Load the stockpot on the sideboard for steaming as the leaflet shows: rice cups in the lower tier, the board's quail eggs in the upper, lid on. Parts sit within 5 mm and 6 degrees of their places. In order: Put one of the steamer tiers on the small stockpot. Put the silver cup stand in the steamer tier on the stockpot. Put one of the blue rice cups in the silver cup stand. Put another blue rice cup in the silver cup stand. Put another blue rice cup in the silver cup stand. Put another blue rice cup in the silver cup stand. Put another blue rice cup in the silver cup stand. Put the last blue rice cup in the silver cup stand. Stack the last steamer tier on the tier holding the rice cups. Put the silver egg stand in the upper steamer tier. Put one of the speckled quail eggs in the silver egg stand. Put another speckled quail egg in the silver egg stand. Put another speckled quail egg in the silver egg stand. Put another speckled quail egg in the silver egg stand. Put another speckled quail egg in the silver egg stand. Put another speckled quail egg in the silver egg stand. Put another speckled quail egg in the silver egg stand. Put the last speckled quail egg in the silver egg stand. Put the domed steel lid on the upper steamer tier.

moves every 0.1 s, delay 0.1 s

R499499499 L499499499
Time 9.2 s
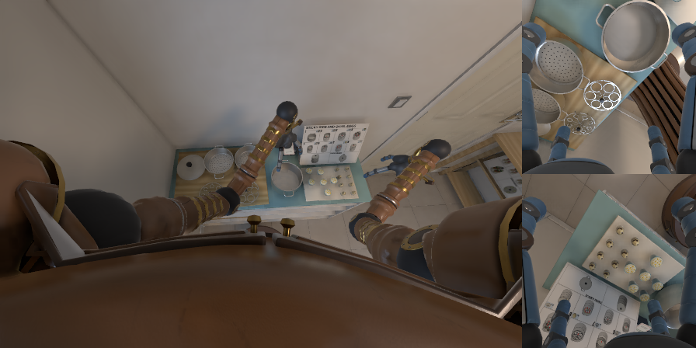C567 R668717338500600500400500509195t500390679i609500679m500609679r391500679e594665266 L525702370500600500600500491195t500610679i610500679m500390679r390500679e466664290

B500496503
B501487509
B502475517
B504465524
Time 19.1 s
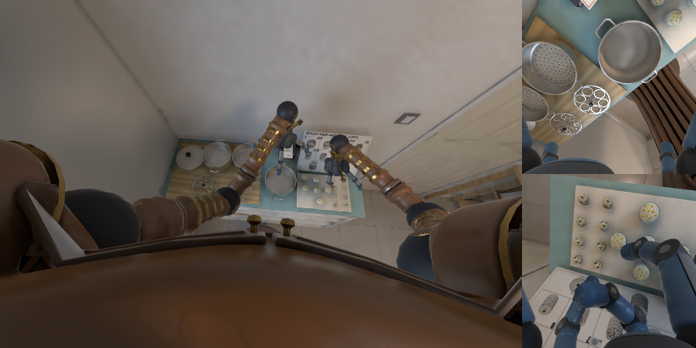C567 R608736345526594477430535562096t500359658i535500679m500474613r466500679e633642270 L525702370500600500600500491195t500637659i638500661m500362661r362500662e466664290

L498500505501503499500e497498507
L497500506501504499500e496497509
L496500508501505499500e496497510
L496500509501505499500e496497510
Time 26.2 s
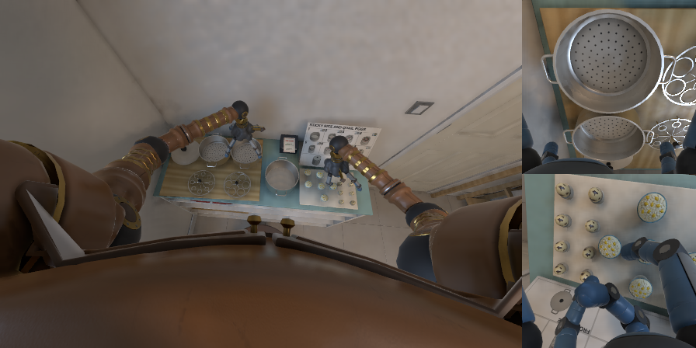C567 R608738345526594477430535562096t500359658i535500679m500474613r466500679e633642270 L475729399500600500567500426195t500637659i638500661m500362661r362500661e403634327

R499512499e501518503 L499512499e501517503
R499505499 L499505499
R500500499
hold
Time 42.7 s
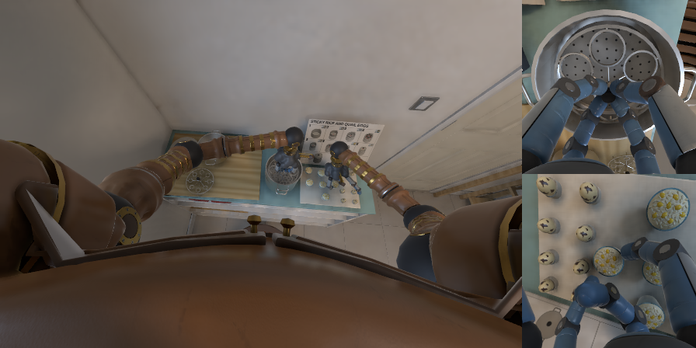C567 R612749342526594476430535562096t500359658i535500679m500474613r466500679e631645268 L532722353499600499562500421013t500515679i516499680m499482679r483500678e432643328

R502505497 L499511499
L498509498
hold
hold
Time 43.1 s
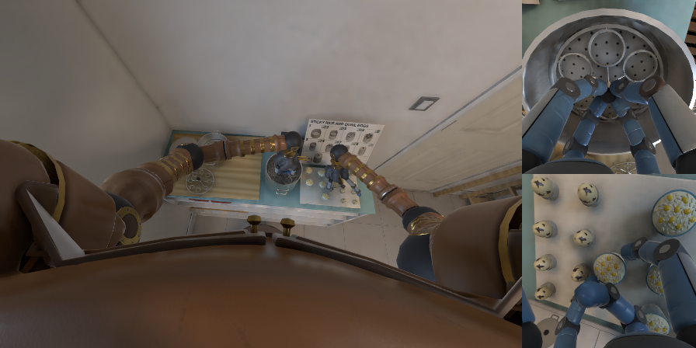C567 R613751341526594477430535562096t500359658i535500679m500474613r466500679e631645268 L532726353500600500562500421013t500515678i516499679m499482679r483500678e432644327

L499500500
hold
hold
L499500499
Lt499486492i481499489r515498492
R499499500
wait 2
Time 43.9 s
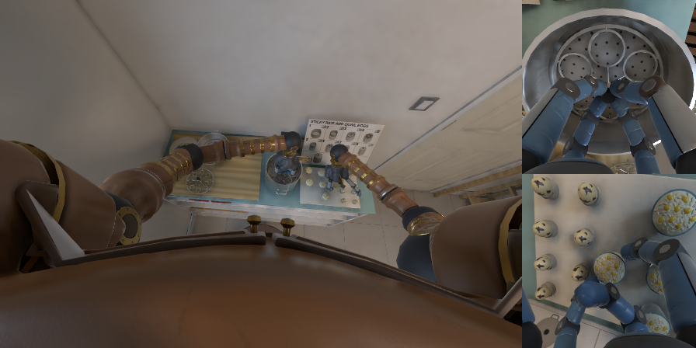C567 R613751342526594477430535562096t500359658i535500679m500474613r466500679e631645268 L533726353500600500562500421013t500515678i516499679m499482679r483499679e432644327

R499499499
hold
Ri495500500r505500500
hold
Rr504500500
Ri496500499r503500500
Ri495500498r504500499
Ri493500497r505500499
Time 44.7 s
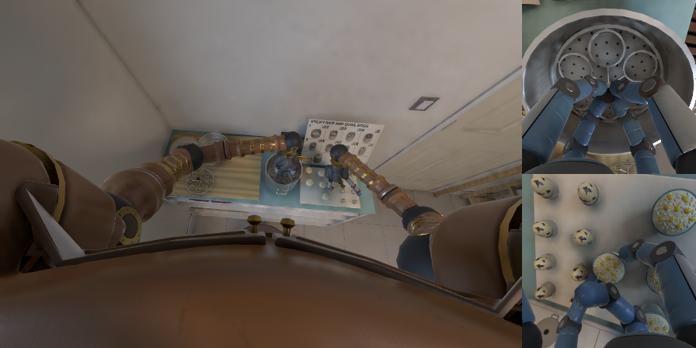C567 R613751342526594477430535562096t500359658i532500680m500474613r469500679e631645268 L533726353500600500562500421013t500515678i516499679m499482679r483499679e432644327

Ri492501496r506501498
Ri491501496r508501498
Ri490501495r509501497
Ri490500496r510500496 Lt499486492m502520489r514498493
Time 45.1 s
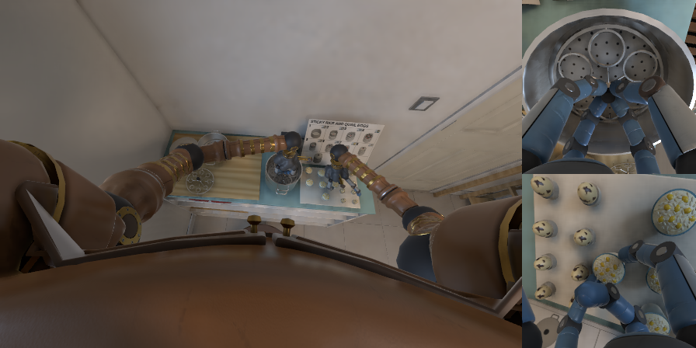C567 R613751342526594477430535563096t500359658i530501679m500474613r469500680e631645268 L533726353500600500562500421013t500515678i516499679m499482679r483499679e432644327

Lt499486492
Lt499486492
Lt499486492
R499497499 Lt499493496i490500495m501510495r507499496
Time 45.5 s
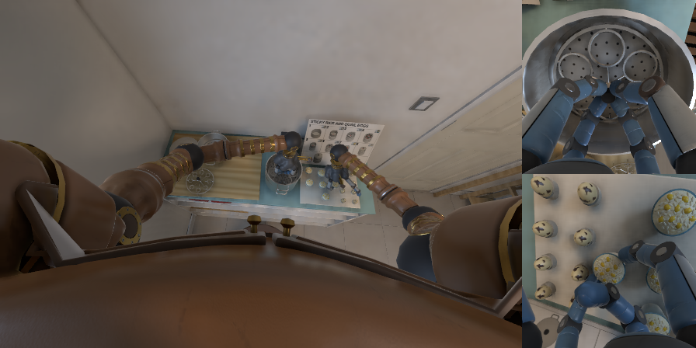C567 R613751342526594477430535563096t500359658i530501679m500474613r469500680e631645268 L533725353500600500562500421013t500515678i516499679m499482679r483499679e432644327

R499495499 Lt500501500i499500500m500501500r501500500
R499488499 Li501500500m500499500r499500500
R499478499 Lt500502500i502500500m500499500r498500500
R498466500500501500500 Li502500499m500498499r498500499
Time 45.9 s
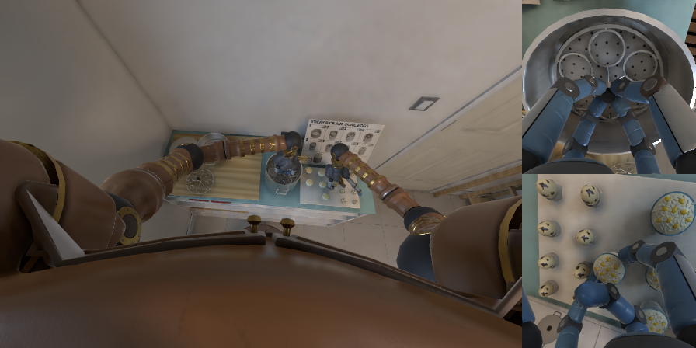C567 R613747342526594477430535563096t500359658i530501679m500474613r469500680e632644267 L533725353500600500562500421017t500517679i518499680m499480680r481499679e432644327

R496454500500503500500 Lt500502499i503500499m500497499r497500499
R492448500500505500500 L499493499t500509500i509500499m501491499r492500500
R488446500499508500500e508490507 L499481499t500514500i513501500m501488500r487500500
R484450501499512500500e512482519 L494469501t500518500i517501500m501484500r483501500
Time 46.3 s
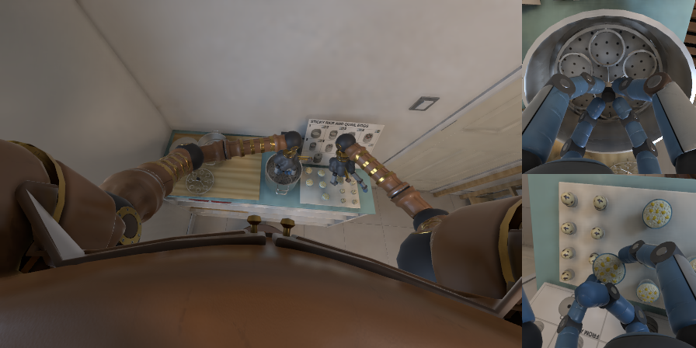C567 R610727342525594477434534567096t500359658i530501679m500474613r469500680e636641265 L532724353500600500562500421027t500522678i523499679m499476679r477499678e432644327

R479456503499516500500e515473528 L487461505t500518500i518501500m500483500r481501500e488488511
R475465504499518500500e513473531 L475467511t500518500i519500500m500482500r481501500e479488508
R474474504499519501500e508477529 L460483518t500518500i519500500m500481500r481500500e469492501
R474483503499519501500e504482526 L450496520499499500500t500518500i519500500m500481500r481500500e463496495
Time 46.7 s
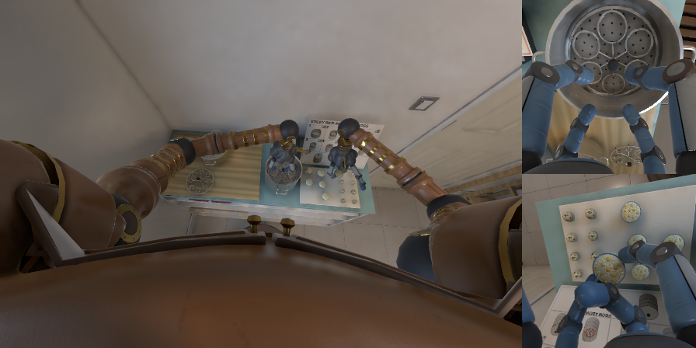C567 R601710343519594471452534581096t500359658i530501679m500474613r469500680e642631274 L525710357500600500562500421069t500545678i543500679m500456679r456500678e425640330

R474488503499519501500e502483524 L447499522t500518500i519500500m500481500r481500500e462495493
R474493503499519501500e501484523 L448499522500499501500t500518500i519500500m500481500r481500500e465493493
R475497503500519501500e501484522 L449500521500498501500t500518500i519500500m500481500r481500500e467492493
R475499503500519501500e498491517 L449500521t500518500i519500500m500481500r481500500e468492493
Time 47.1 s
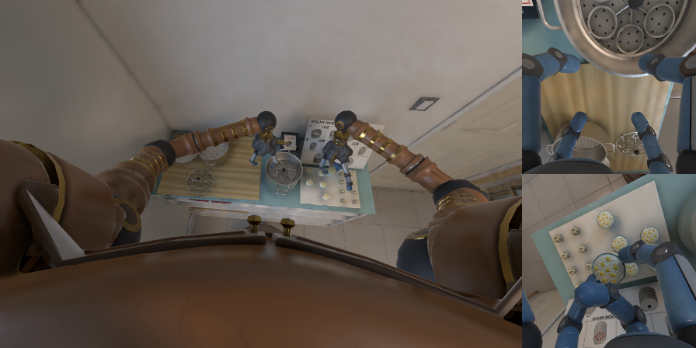C567 R591706345510594467476535591096t500359658i530501679m500474613r469500680e644624283 L503710366501600500563500422114t500567679i566500679m500434679r433500679e408638326

R475499503500519501500e492503510 L449500522t500518500i519500500m500481500r481500500e469491492
R474499503500518501500 L449499522t500518500i519500500m500481500r481500500e471490492
R474499502500518501500 L449499522500499500500t500514500i519500500m500481500r481500500e473490492
R474500502500519501500 L448499522t500516501i519500500m500481500r481500500e475490492
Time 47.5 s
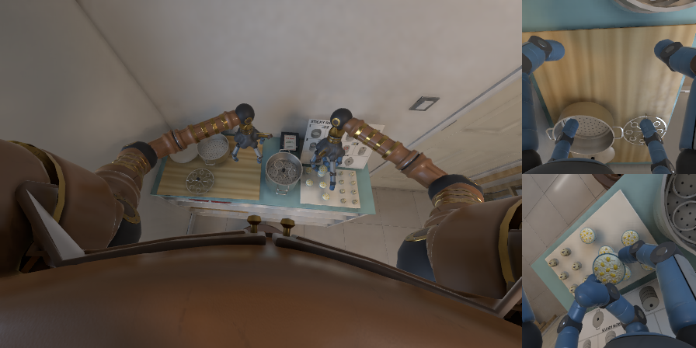C567 R578706346498594466506535594096t500359658i530501679m500474613r469500680e641626287 L478710378501600500564500423165t500592679i592500679m500408679r407500679e390633320

R475500502500519500500 L448500521500498501500t500517500i519500499m500481499r481500499e477490493
R475500502500518500500 L449500521t500518497i518500496m500482496r482500496e479489494
R476499503501518500500 L449499522t500517493i517500492m500483492r483500492e481489494
R476499502501518500500 L449499522500499500500t500515492i514500492m500486492r487500492e482489495
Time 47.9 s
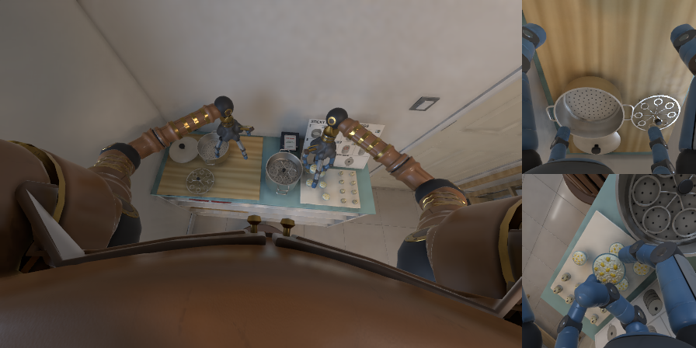C567 R567706348489594467532534588096t500359658i530501679m500474613r469500680e636632286 L456710387500600500565500424195t500613676i614500676m500386676r385500676e380629316

R475499502500518501500 L450499522t500509494i510500494e484489496
R475499502500518501500 L450502521500499500500t500506496e487490497
R476499502501518500500 L450507521e491492498
R476499502501519500500 L456518518501499501500e497497499
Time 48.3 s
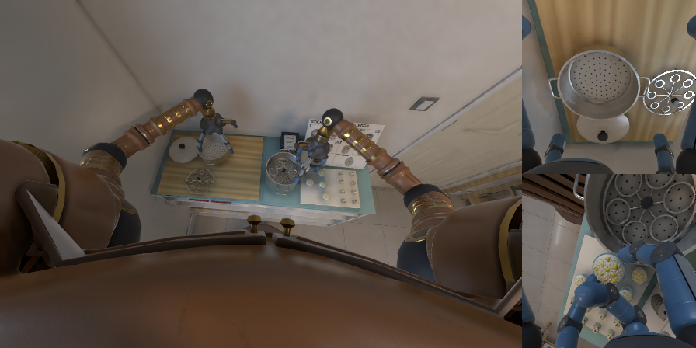C567 R556706349480594472555534576096t500359658i530501679m500474613r469500680e631639283 L434711397501600499566499425195t500624670i623500670m500376671r377500670e373625313

R476499502500519500500 L465531515e504504501
R476500502500518500500 L477535509e509508502
R476500502501518501500 L490531503e511509502
R477499502501518501500 L498520500
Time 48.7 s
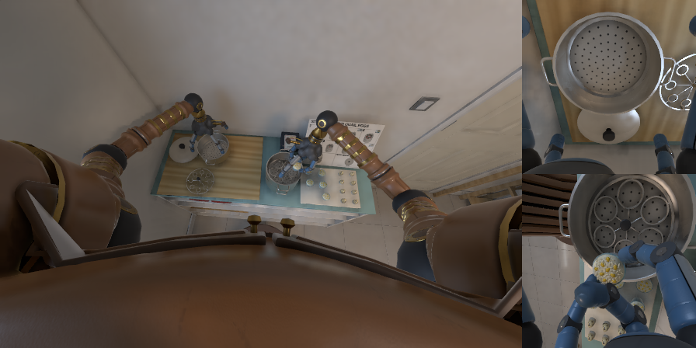C567 R545706351473594479575534557096t500359658i530501679m500474613r469500680e625645280 L423725402500600499567499425195t500624669i623500670m500376670r376500670e376627313

R477499501501518500500 L501508498
R476499501501518500500
R475499501501518500500 L501499498500499500500
R476500502500518500500e483513495 L501499499
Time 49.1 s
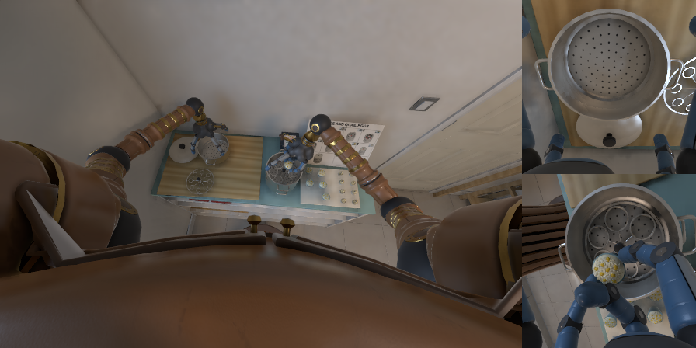C567 R536706353469594486586534537096t500359658i530501679m500474613r469500680e619650278 L422728402500600500567500426195t500624669i623500670m500376670r376500670e376628313

R476501502500518500500e482513495
R476501502501518500500e481514493
R476502501501518500500e480514492
R480503501501516500500e481511493
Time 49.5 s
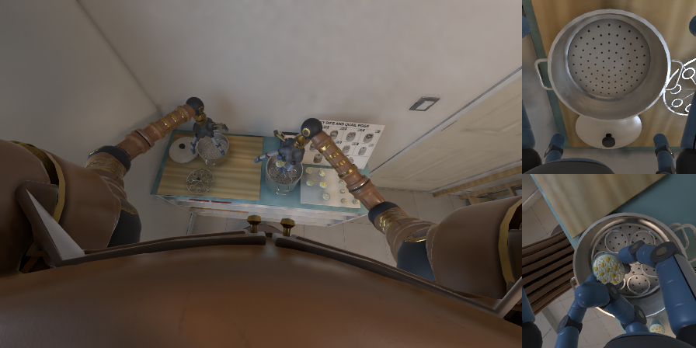C567 R525706354466594495593534511096t500359658i530501679m500474613r469500680e611656274 L423728402500600499567499426195t500624669i623500670m500376670r376500670e377628313

R485505500501511500500e485508495
R491505499501507501500e491505497
R497502499e496502499
hold
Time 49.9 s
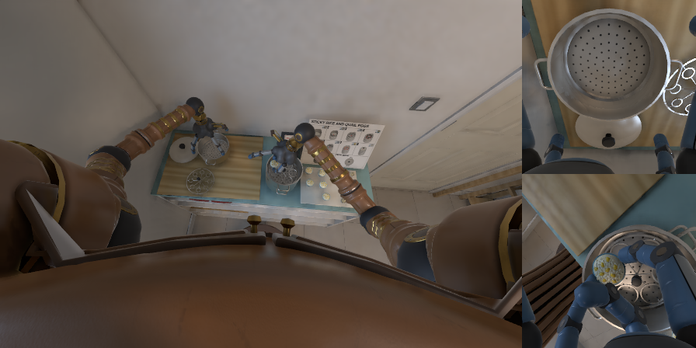C567 R519709355466594501594534497096t500359658i530501679m500474613r469500680e605661271 L423728402500600499567499426195t500624669i623500670m500376670r376500670e377628313

hold
hold
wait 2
R503500498
L502498499
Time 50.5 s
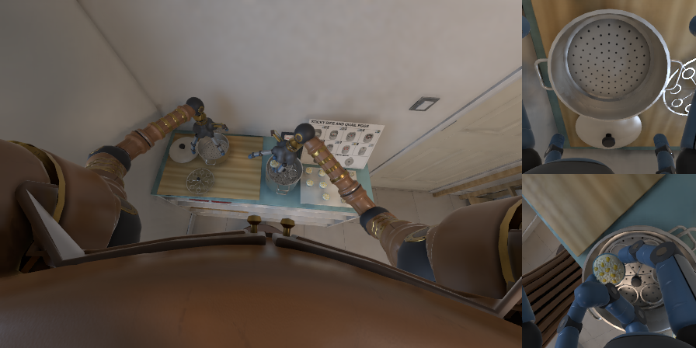C567 R519709355465594501594535497096t500359658i530501679m500474613r469500680e605661271 L423728402500600499567499426195t500624669i623500670m500376670r376500670e377628313

hold
hold
hold
R502509498
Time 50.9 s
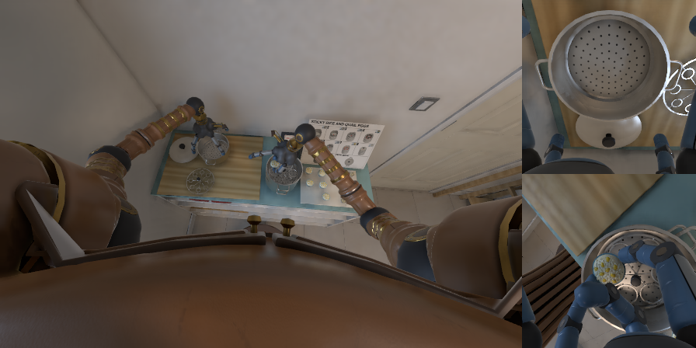C567 R519709355465594501594535497096t500359658i530501679m500474613r469500680e605661271 L423728402500600499567500426195t500624669i623500670m500376670r376500670e377628313

R503521498500499500500
R503531498
R502536498e496503496 L501499498
R501531498e497502498
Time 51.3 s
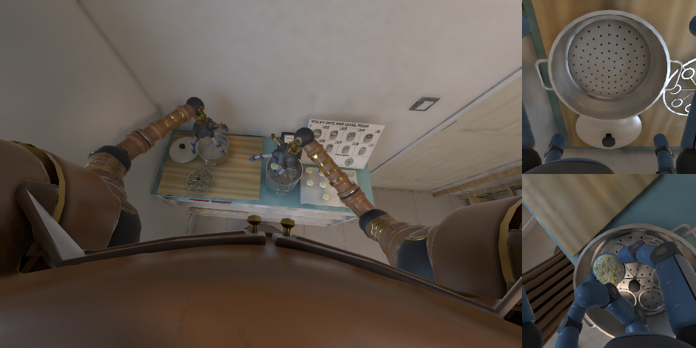C567 R520720355465594500594535498096t500359658i530501679m500474613r469500680e603662268 L423728402500600499567500426195t500624669i623500670m500376670r376500670e377628313

R502521499
R501513499
R501509498
R501505498
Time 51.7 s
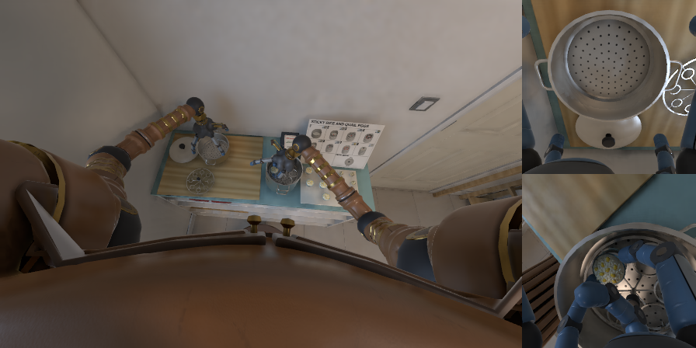C567 R520728355465594500594535498096t500359658i530501679m500474613r469500680e603663267 L423728402500600499567500426195t500624669i623500670m500376670r376500670e377628313

hold
hold
Ri504500500r496500500
Ri507500500r493500500
Ri508500500r492500500
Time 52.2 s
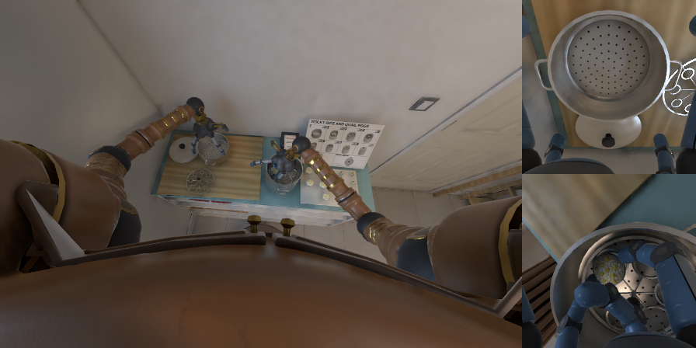C567 R520730354465594501594535498096t500359658i531501679m500474613r468500680e602663266 L423728402500600499567499426195t500624669i623500670m500376670r376500670e377628313

Ri505500500r495500500
Ri500499500r501500500
Ri498499500
hold
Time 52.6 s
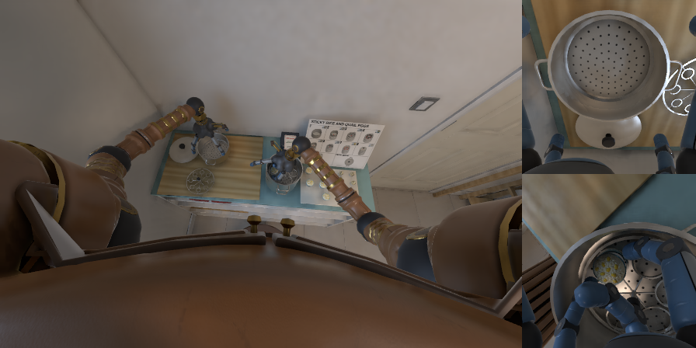C567 R520730354465594501594535498096t500359658i537501679m500474613r462500680e602663266 L423728402500600499567500426195t500624669i623500670m500376670r376500670e377628313

hold
Ri499500500r501500499
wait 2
R502488499
R506475500500499500500
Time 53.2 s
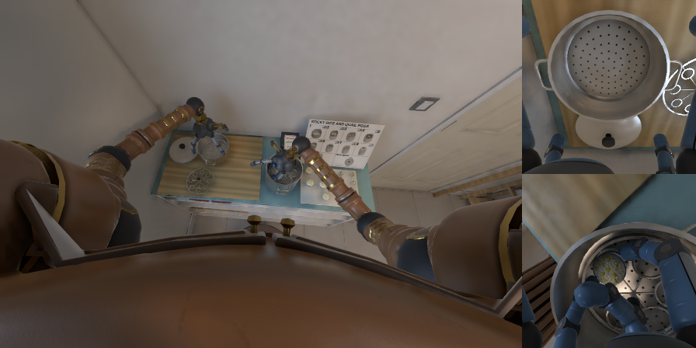C567 R520728354465594501594535498096t500359658i535500679m500474613r466500679e603663266 L423728402500600499567499426195t500624669i623500670m500376670r376500670e377628313

R516466501500495500500e516490511
R527463502500492500500e525485514
R540469504501488500500e530482513
R549480505501485500500e532480510
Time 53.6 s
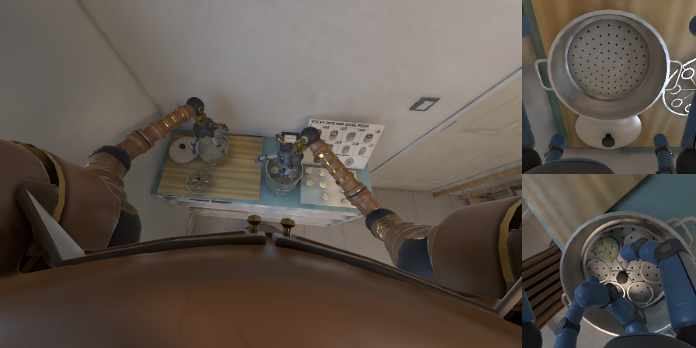C567 R531713356466594498594534509096t500359658i535500679m500474613r466500679e613657270 L423728402500600499567499426195t500624669i623500670m500376670r376500670e377628313

R554491506500484500500e531479509
R555497506500484501500e529479508
R554500506500484501500e527479508 L500499499
R554501506500484500500e525478509
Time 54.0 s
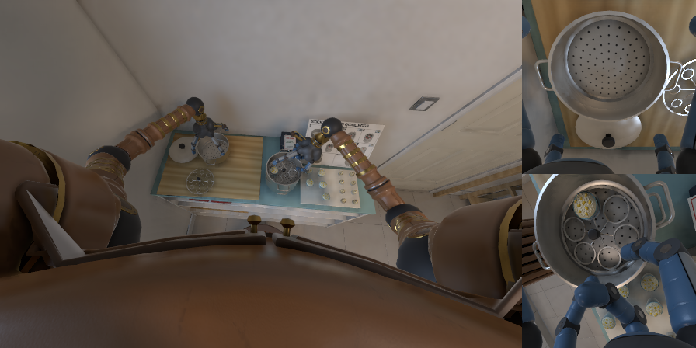C567 R554711359467594491588535532096t500359658i535500679m500474613r466500679e625648272 L423727402500600499567500426195t500624669i623500670m500376670r376500670e376628313

R554503506500484500500e522478509
R554505506501484500500e520479509
R553509506501485500500e517481510
R552512506501485500500e514483512
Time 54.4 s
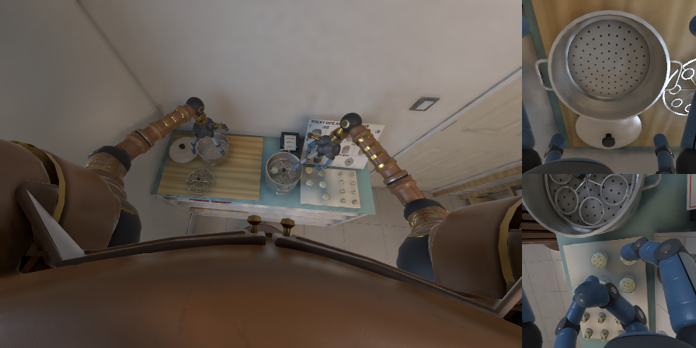C567 R575713361469594485579534551096t500359658i535500679m500474613r466500679e633642273 L423728402500600499567500426195t500624669i623500670m500376670r376500670e376628313

R549518505500485500500e509485513
R545525505500487500500e504489515
R536534504501490500500e498495514
R525540502501492499500e492501514
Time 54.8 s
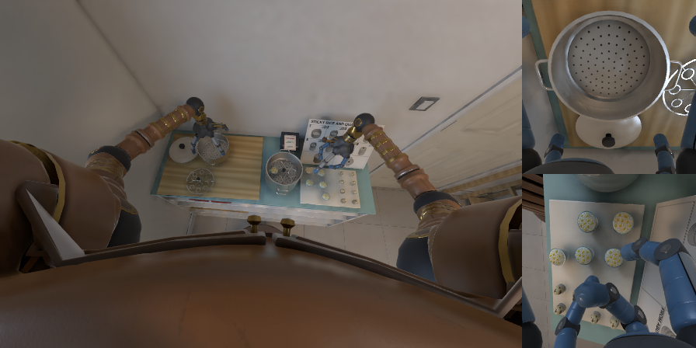C567 R597725364471593479565536567096t500359658i535500679m500474613r466500679e637635279 L423727402500600499567500426195t500624669i623500670m500376670r376500670e376628313

R513535500e489504512
R504526499501499499500e490505508
R500514498
hold
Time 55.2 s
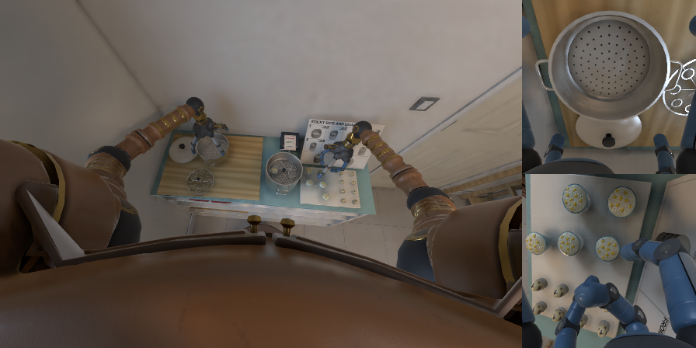C567 R600737364472593478562535570096t500359658i535500679m500474613r466500679e633637281 L423727402500600499567500426195t500624669i623500670m500376670r376500670e376628313

hold
hold
hold
R499499500
hold
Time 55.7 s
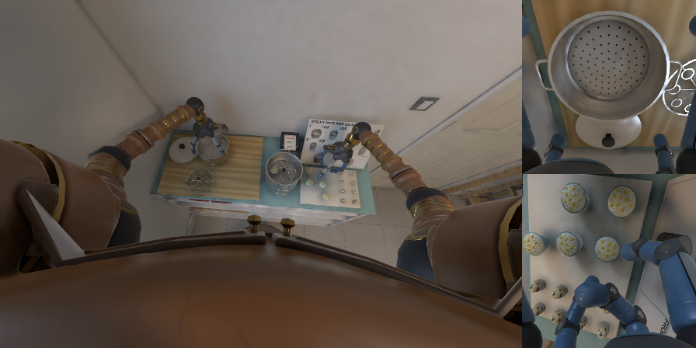C567 R600737365473594478562534570096t500359658i535500679m500474613r466500679e633637281 L423727402500600499567500426195t500624669i623500670m500376670r376500670e376628313

hold
hold
R497508496
R494517493
